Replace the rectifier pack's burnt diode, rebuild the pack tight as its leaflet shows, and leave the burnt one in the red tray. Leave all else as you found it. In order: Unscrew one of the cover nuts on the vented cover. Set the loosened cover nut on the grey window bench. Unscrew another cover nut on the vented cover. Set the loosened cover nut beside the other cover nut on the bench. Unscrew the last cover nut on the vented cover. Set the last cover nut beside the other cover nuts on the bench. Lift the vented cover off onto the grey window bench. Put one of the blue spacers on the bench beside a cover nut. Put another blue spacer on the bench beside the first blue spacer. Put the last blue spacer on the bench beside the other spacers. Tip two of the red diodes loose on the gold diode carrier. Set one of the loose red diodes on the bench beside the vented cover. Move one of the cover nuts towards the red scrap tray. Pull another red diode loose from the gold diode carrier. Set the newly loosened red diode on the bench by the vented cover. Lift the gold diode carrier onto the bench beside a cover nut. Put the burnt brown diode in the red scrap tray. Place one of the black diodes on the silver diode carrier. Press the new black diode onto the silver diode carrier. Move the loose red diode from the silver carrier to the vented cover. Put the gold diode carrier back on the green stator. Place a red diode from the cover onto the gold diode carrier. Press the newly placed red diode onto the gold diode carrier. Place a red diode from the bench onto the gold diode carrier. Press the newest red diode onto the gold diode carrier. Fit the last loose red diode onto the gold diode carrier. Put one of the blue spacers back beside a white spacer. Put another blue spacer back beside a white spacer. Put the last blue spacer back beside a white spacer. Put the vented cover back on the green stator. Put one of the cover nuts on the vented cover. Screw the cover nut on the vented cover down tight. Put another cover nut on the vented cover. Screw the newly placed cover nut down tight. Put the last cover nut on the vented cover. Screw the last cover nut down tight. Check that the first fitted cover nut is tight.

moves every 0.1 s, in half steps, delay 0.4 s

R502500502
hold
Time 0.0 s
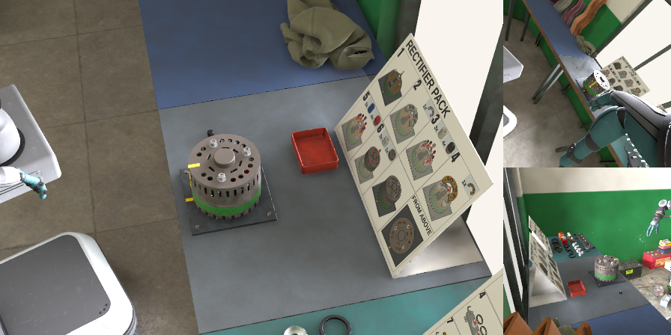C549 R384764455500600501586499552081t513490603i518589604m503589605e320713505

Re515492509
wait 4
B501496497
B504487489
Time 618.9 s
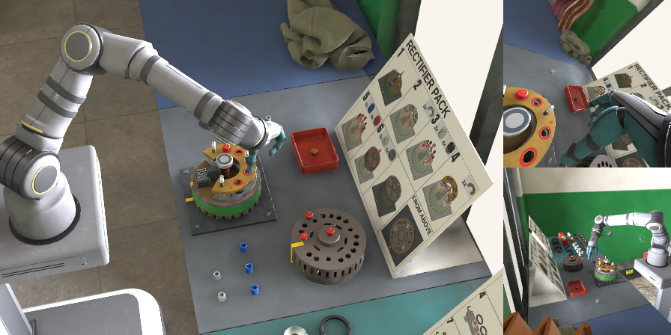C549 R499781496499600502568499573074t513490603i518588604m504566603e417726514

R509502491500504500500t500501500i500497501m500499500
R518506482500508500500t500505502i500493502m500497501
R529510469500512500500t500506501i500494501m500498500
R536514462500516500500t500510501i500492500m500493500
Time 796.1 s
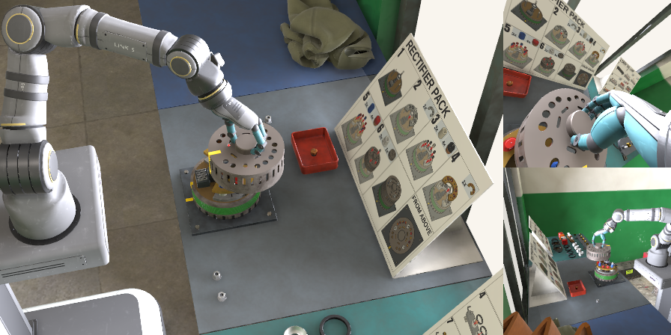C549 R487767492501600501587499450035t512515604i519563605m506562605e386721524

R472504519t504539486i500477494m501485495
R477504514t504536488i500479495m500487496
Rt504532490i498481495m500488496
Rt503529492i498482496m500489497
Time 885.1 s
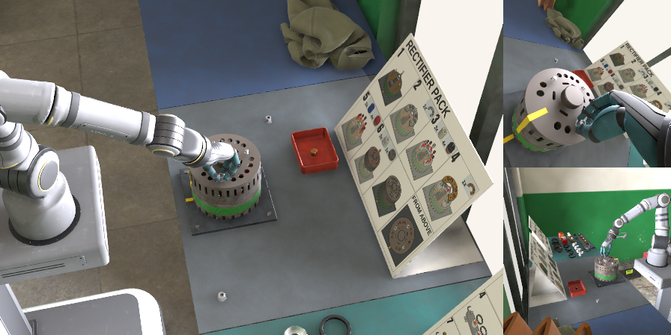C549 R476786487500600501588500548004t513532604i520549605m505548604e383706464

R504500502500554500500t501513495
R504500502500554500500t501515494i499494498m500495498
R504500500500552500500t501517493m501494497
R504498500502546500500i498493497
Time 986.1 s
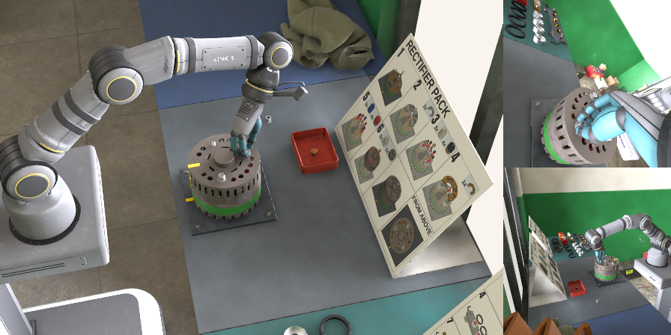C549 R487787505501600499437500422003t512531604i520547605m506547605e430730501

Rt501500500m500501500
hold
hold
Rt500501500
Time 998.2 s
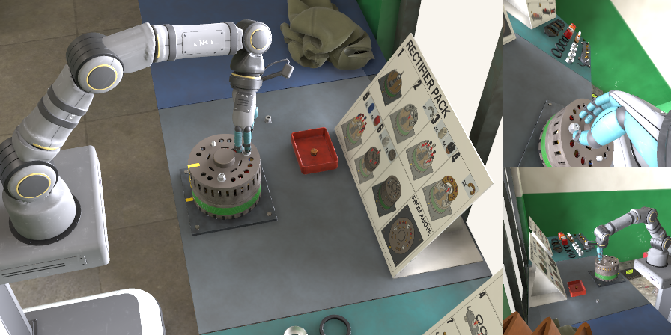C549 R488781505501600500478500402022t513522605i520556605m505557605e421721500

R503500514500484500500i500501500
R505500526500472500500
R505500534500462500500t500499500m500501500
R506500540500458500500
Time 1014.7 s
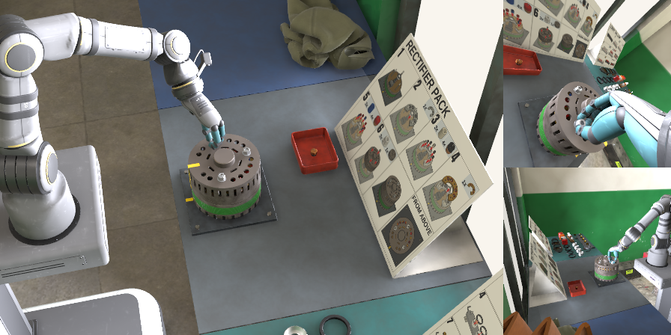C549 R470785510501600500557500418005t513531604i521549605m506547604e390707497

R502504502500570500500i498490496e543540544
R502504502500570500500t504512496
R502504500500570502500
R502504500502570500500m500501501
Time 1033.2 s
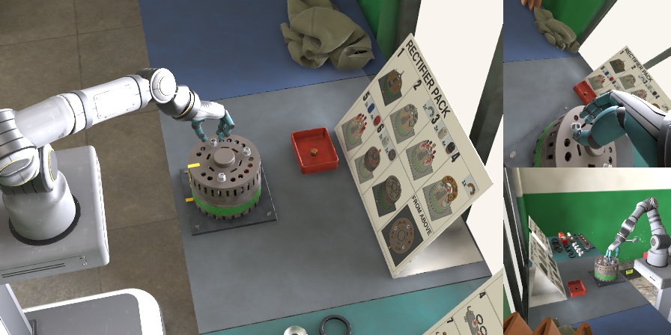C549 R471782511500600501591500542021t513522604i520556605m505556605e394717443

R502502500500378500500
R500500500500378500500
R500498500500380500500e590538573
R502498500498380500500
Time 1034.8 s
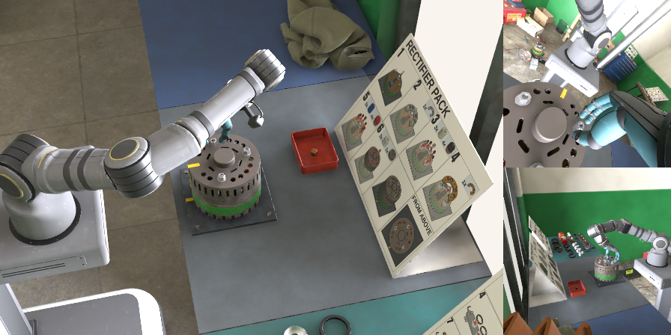C549 R470784511499600499400499508021t513523604i520556605m505556605e440747460

hold
R500498502
Rt500502500i500497500m500498500e496490504
Rt500504500i500495500m500496500
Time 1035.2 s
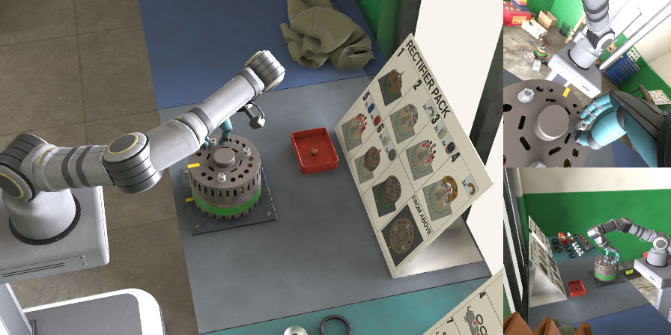C549 R470786511499600499400499506021t513523604i520556605m505556605e439745460

Ri500495500
Rt500504500i500495500m500496500
Rm500496500
Rt500503501
Rt500501500m500499500
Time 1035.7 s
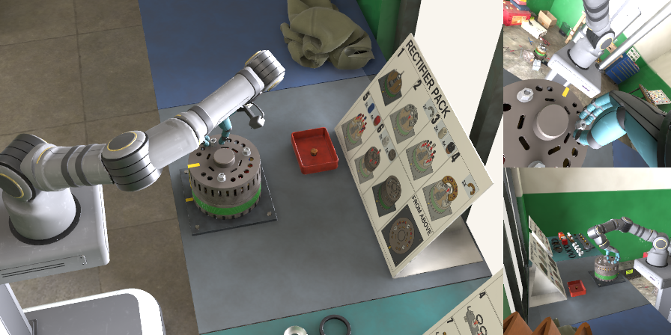C549 R470786511499600499400499506016t513525604i520553605m505553605e439744461

R500500500t500504499i499496499m500498499
Rt501511495i499493497m500495497
Rt502518493i498490496m500492496
hold
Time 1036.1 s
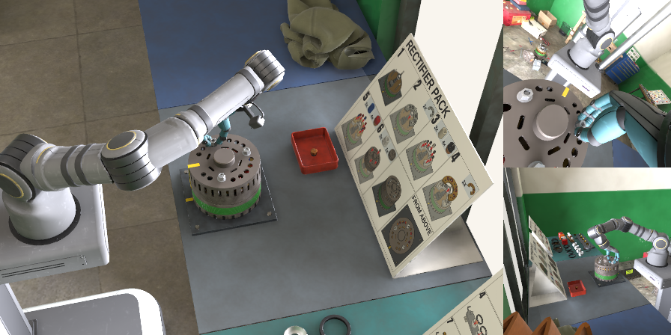C549 R470786511499600499400499506010t513528605i520550606m505550605e439744461

Ri498491497m500492497
Rt501516494
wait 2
R500498500500512500500e492488497
R500498500500526500500
R500498500500544498500e480476478
R500498500500558500500
R500498500500568500500
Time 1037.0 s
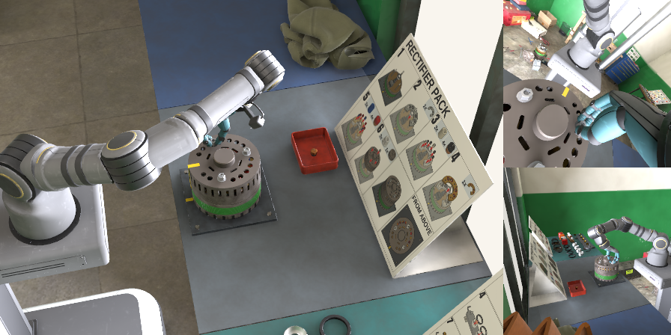C549 R470786511499600499400499506006t514530604i520547605m505549605e439744461

R500498500500570500500
R500498500500570500500
R500498500500568500500t502515494i498493497
R500498500500568500500m499493496
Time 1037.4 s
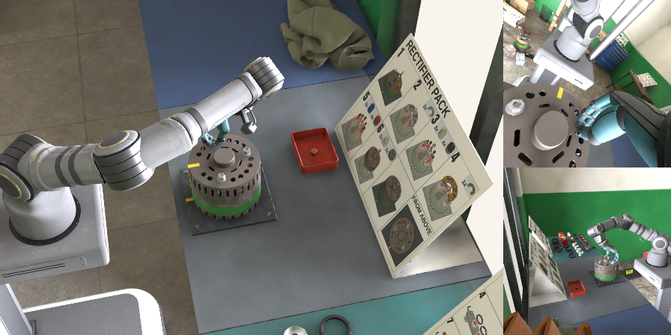C549 R470786512499600499405499530005t513530604i520547605m506549605e436740457

R500498500500570500500t502514495
R500498500500570500500
R500498500502570500500t502516494i498492497m500492497
R500498500502568500500t502517493
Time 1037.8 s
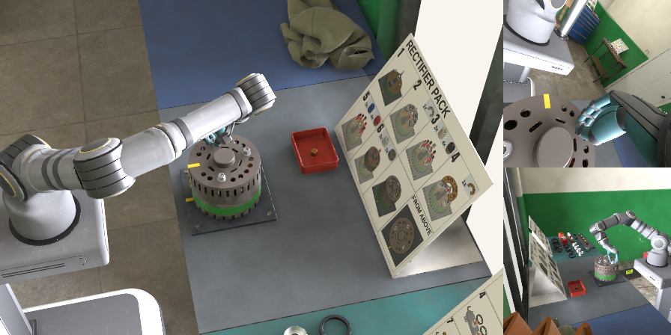C549 R470786512499600499427499569005t513530604i520547605m506549605e429736450

R500498500500568500500m500492496
R500498502500568500500
R500498502500570500500t502516494i499493497
R500498502500570500500
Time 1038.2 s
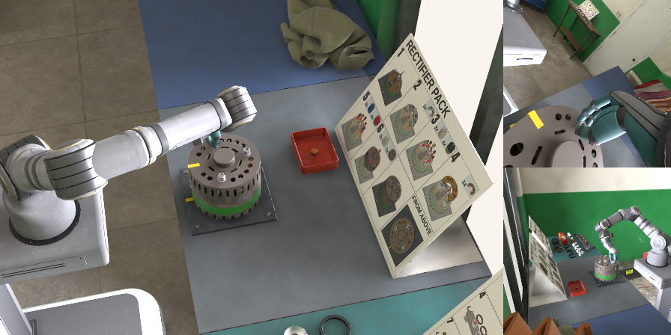C549 R470786512498600500470499595005t513530604i520547605m505549605e416727443

R502498502500568500500
R502498500500568500500t502515494i499494498m499493497e441458536
R502498500500568500500i499495498
R500498502500570500500
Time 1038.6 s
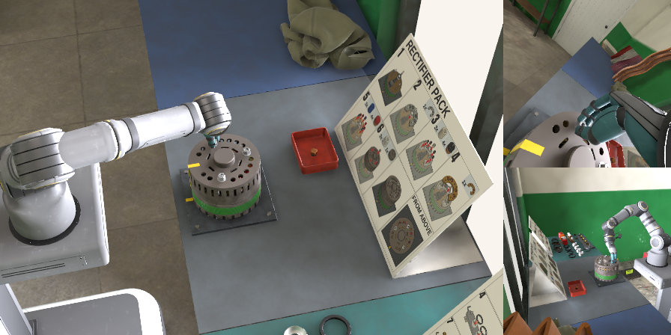C549 R471786512499600501508499600005t513530604i520547605m505549605e407721444

R500498502500570500500t502514495m500495497
R502498502500570500500
R502498502500568500500
R502500502500568500500e466486560
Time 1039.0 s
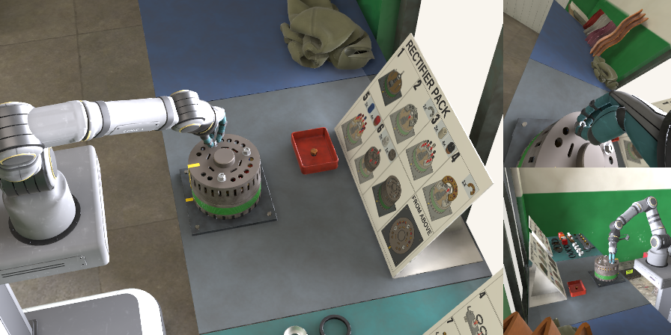C549 R471786512499600501550499586005t513530604i521546605m505548604e395712451

R502500502500568502500
R500498504500568502500t503517493i498492497m500493497
R502498504498570500500
R502498502498570498500t503518493m500491496
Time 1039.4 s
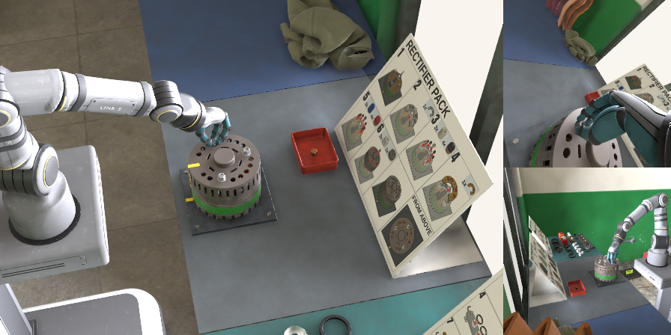C549 R471786511500600501586499551005t512530604i521546605m505548604e384705468

R502498502500570498500t504517493m500491496
R502498502500570500500
R502498502500570500500t505516494m500492497
R502498502498570500500
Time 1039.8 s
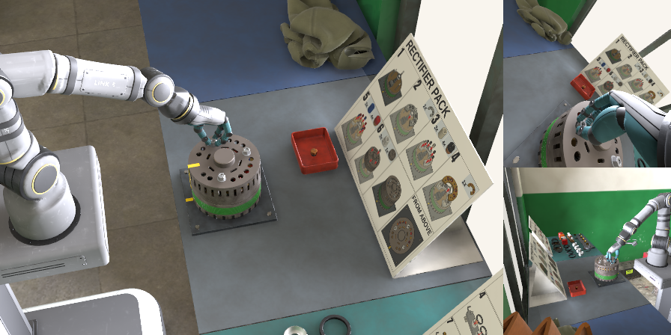C549 R471786511499600502599501515004t512531603i521546605m505548604e382705473

R502498502498570500500t504515495i497493498
R504498502498570500500t504513495i497494498m500493497e521506566
R504498500500570500500t504512496e512510583
R502498500498568500500t503511497m500495498
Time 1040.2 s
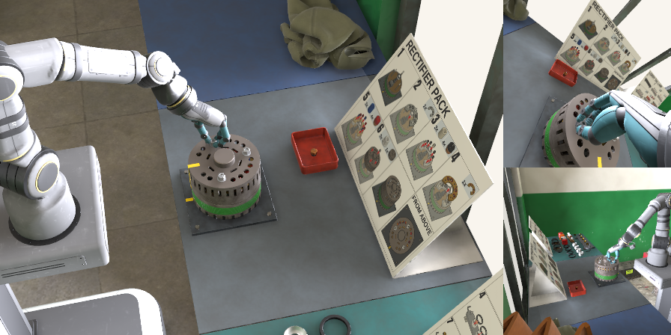C549 R471786511500600502596500470004t512531603i521546605m505549604e386704478

R502496500500570498500t503510497i498494498
R502498500500570500500t503509497
R502498500500570500500t503508497i499495498m501496498
R502498500500568500500t502506498i499495498m501497499
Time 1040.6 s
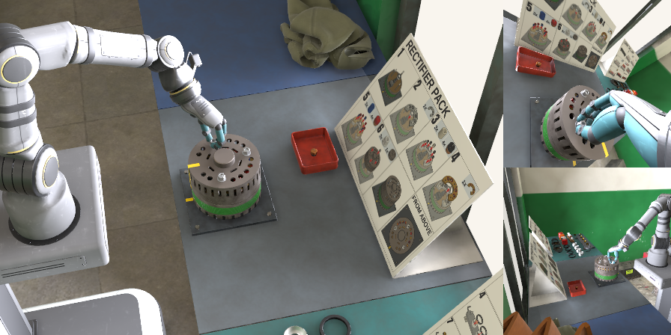C549 R471786511500600501573500432004t513530604i520547605m504548604e390705489

R502498500500568500500e534536559
R504498500500568500500t502507498m500496498
R504498500500570500500t502508498i498494498
R502498500500570500500m500495498e546538534
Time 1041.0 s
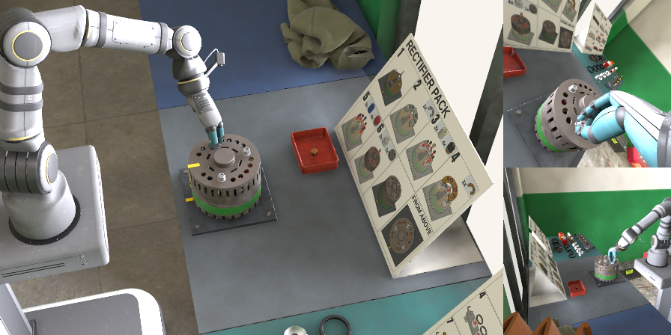C549 R471786510501600500536500407005t513530604i520547606m505548605e391710506

R502498500500570500500t502508497
R502498498500568500500
R502498498500566500500t502506498m500496498
R502498498500556500500e538524502
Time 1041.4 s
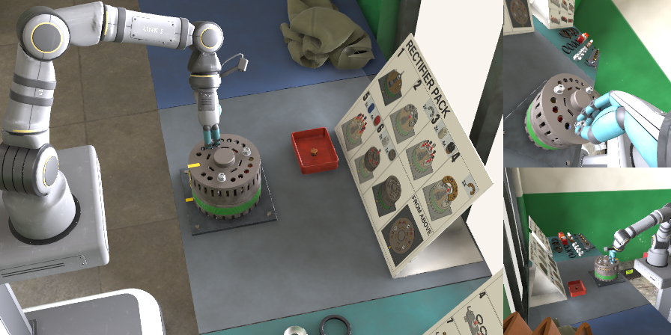C549 R470786511501600500493500400005t513530604i521547605m505549605e398717516

R502498498500542500500t502509498m500495498
R502498498502524500500t502510497i498493497m500494497
hold
Rt502508497m500495498
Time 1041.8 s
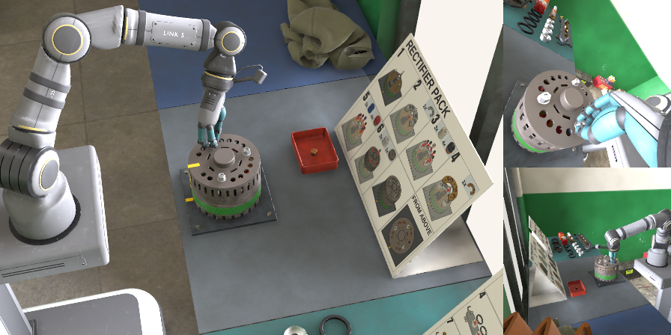C549 R470786511501600499450499413005t514530604i520547606m505549605e406724520

R500498500500500500500t502507498i498494498
Rt502506498m500496498
Rt501505499i499496499m500497499
Rt500502499i500498499m500499499
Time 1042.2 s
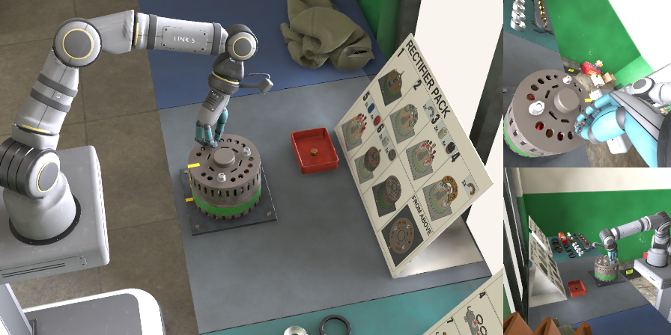C549 R470786511501600499434500425005t514530604i520547605m505549605e410726520

Rt500499500i500500499m500501500
Rt500499500i500501500m500502500
Rt500498500i499502500m500502500
Rt500497500i499502500m500503500
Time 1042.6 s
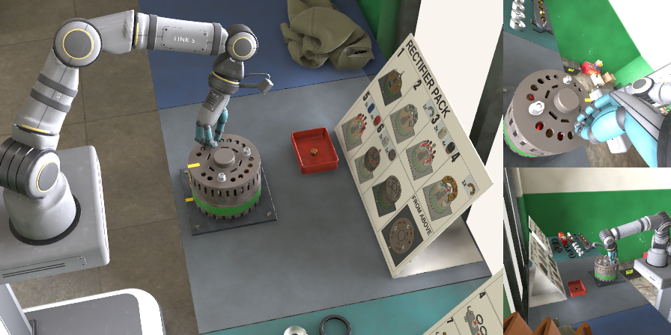C549 R470786511501600499434500425006t514530604i521548606m505549605e410726520

Rt500494500i500507500m500506500
Ri500508499m500507500
Ri499508499m501504500
Rt499498500i499503500m501501500
Ri500500501
Rm500499500
Ri500498500
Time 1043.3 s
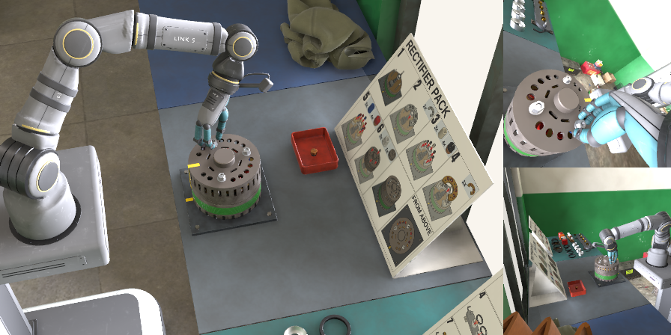C549 R470786511501600499434500425020t513524604i520556605m505557605e410726520

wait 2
R502494496500494500500
R502488496500488500500
R500484496500476500500
R500482498500460500500
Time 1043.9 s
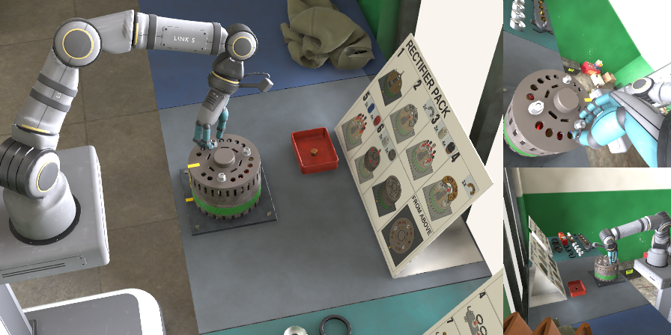C549 R470786511501600499434500425021t513523604i520556605m506556605e410726520

R500488500500432500500e454464485
R500494500500404500500
R500498500500386500500
R500498498500382500500e430436427
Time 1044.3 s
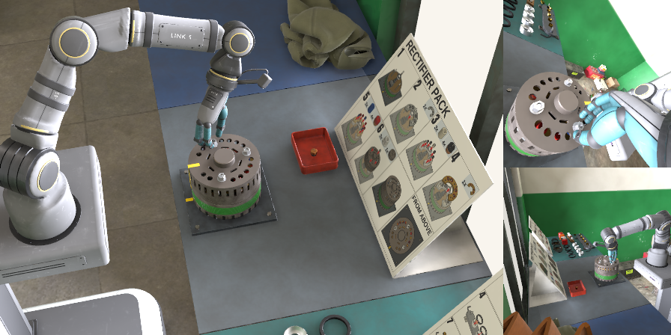C549 R470784511501600499442500418021t513523604i520556605m505556605e409725520

R500498498500380500500
R500500498500380500500
R500502500500380500500
R500502500500380500500
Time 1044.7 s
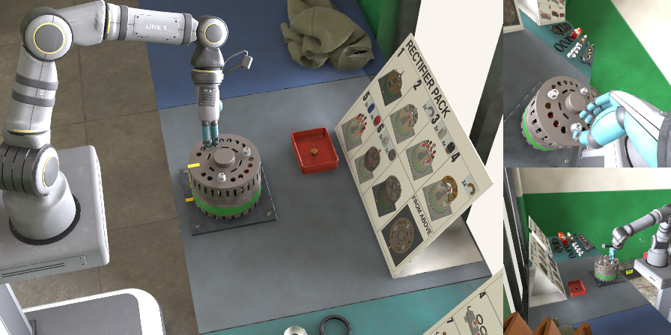C549 R471782510501600500509500400021t513523604i520556605m505556605e395714512

R500502500502380500500e502492325
R502502498502382500500
R502498498502382498500
R500498498502382498500
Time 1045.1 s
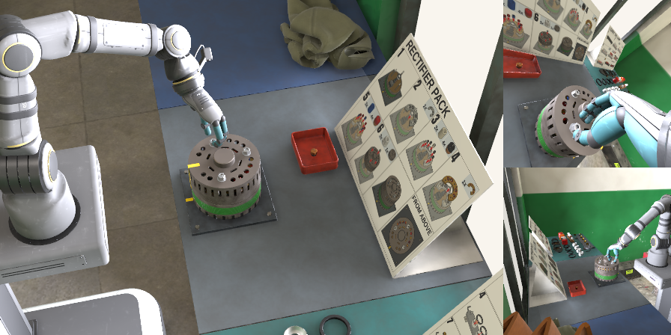C549 R471782510501600500569500428021t513523604i520556605m505556605e389706494

R502498498502382500500
R502498498500382500500
R504500498500382500500
R502502498500380500500
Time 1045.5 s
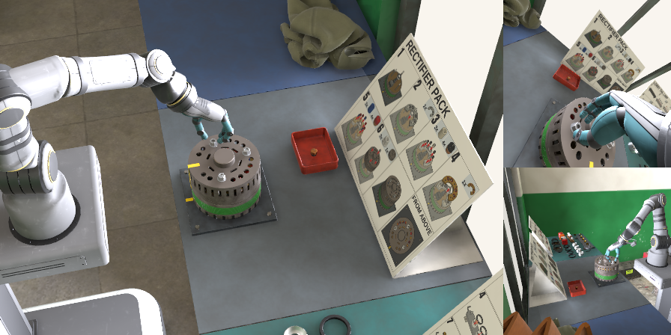C549 R471783511500600501600500506021t513523604i520556605m505556605e390709457

R502502500500380500500
R502502500500378500500
R502502500500380500500
R502502500500380500500e598586532
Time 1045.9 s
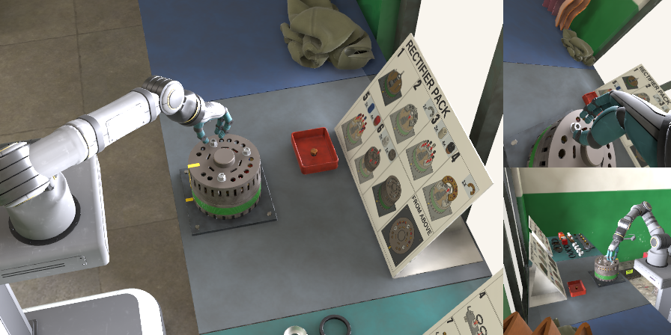C549 R471782511499600501569500573021t513523604i520556605m505556605e402730432

R502500500500380500500
R502498500500380500500
R502498500500380500500
R500498500500380500500
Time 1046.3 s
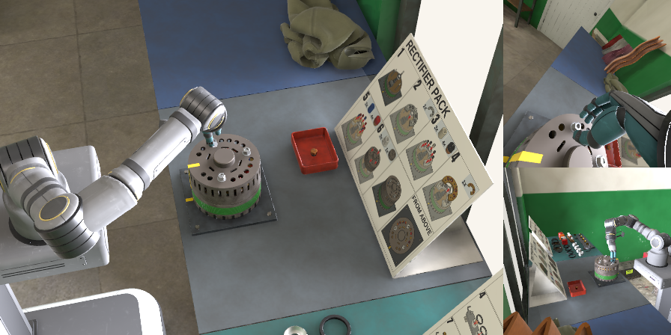C549 R471783512499600500508500600021t513523604i520556605m505556605e416747429

R500498500498380500500e552466595
R500498500498384498500e534440593
R502498500498408498500e518438575
R502500500500434498500e507458554
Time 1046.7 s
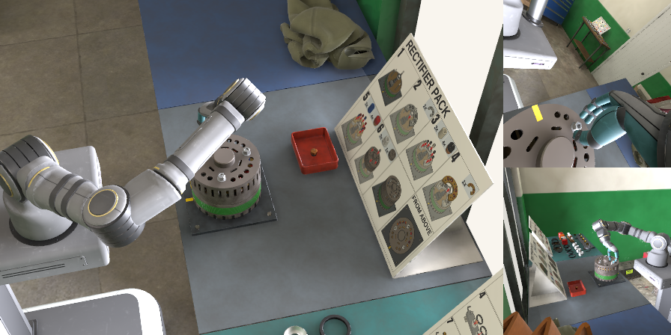C549 R470783512499600501436499577021t513523604i520556605m505556605e432756440

R502506500500460498500
R500510500500476498500e500486518
R500510498498488498500
R500508498e496486504
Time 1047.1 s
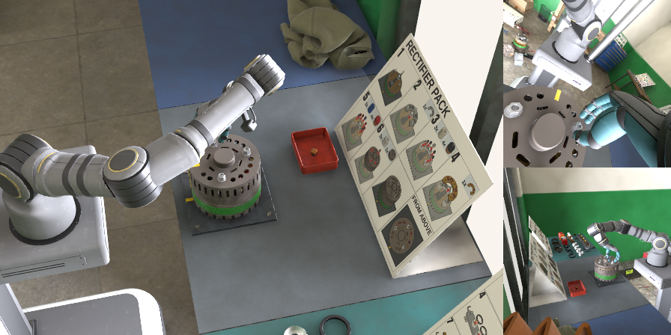C549 R470783512498600500402499521021t513523604i520556605m505556605e439749456

hold
R500502500
hold
hold
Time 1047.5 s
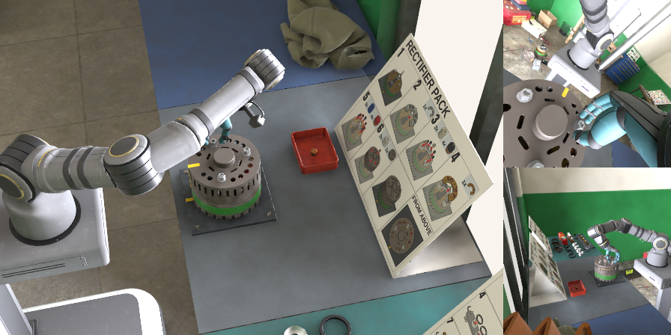C549 R470785511499600499400499505021t513523604i520556605m505556605e440746460

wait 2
Rt500502500i500497500m500498500e496490500
Rt500504500i500495500m500495500
hold
R498500498t500504500i500495500m500495500
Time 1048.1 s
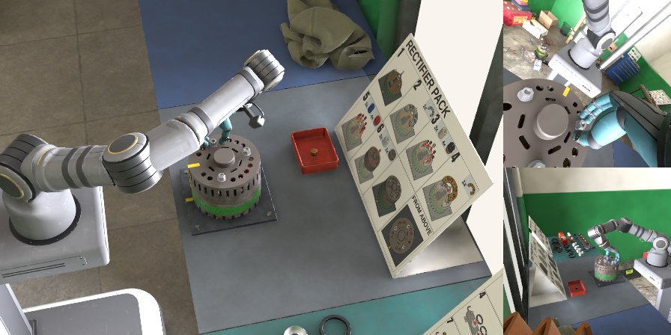C549 R470786511500600499400500505021t513523604i520556605m505556605e439745461

Rt500504500i500496500m500496500
hold
Rt500503499i500498499m500499499
Rt501510497i499495498m500496498
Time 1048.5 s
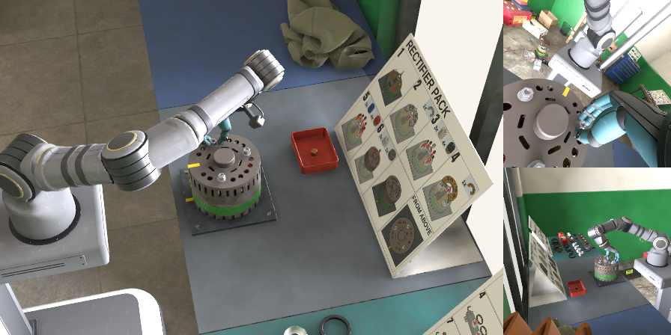C549 R470786511500600499400500506013t513526604i520552605m505552605e439744461

Rt502517493i498492497m499492496
Rt502518493m499491496
Rt502518493i499492497m499490496
R500498500i499492497
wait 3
R500500500500512500500e492488497
R500500500500528500500e485478491
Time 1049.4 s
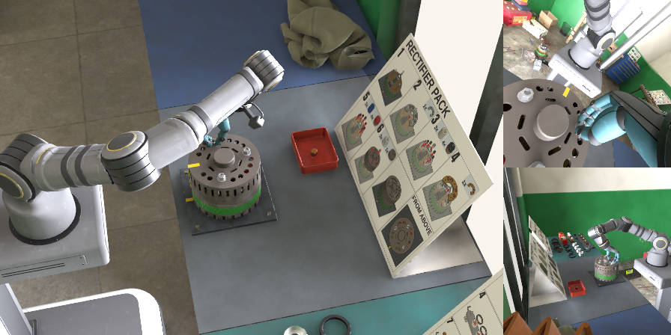C549 R470786511499600499400500506005t513530604i520547605m505549605e439744461

R500500498500546500500
R500498498500558500500
R500498498500566500500
R500498500500570500500t501516493
R500498500500570500500
